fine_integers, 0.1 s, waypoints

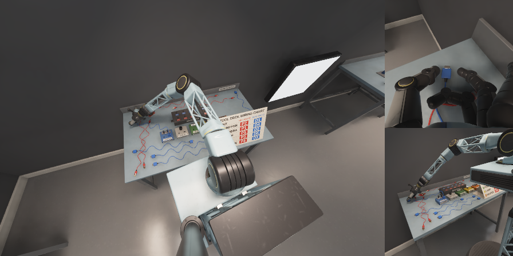R 879 420 892, 40 62 -68, 82 -57 -3, 40, tips 0 -33 176, 30 126 155, 0 30 178, -30 -25 119. Camera 4 176 1878, 49 -21 -85, -39 -92 0
87937,41983,89186,-22777,-11733,-9771,3980,0,-3284,17620,3034,12625,15494,0,3026,17794,-3034,-2524,11892

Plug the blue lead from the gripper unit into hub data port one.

88023,41902,90069,-23142,-11843,-9525,3923,0,-3304,17657,3034,12629,15488,0,2975,17797,-3034,-2531,11931
